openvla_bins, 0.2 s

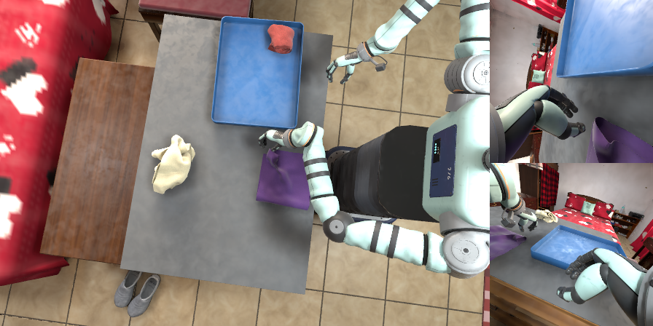R 323 -292 1154, -11 59 80, -98 -21 2, 26, tips 13 20 104, 18 58 105, 3 59 105. L 87 -60 1190, -22 47 85, 86 51 -6, 21, tips 13 -22 105, 18 -55 105, 3 -56 105. Base. Camera 2034, 0 -12 -99

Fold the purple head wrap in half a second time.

128 128 128 128 128 128 81 128 128 128 128 128 128 128 128 128 129 132 120 148 142 137 65 128 128 128 128 128 128 128 128 128 128 128 128
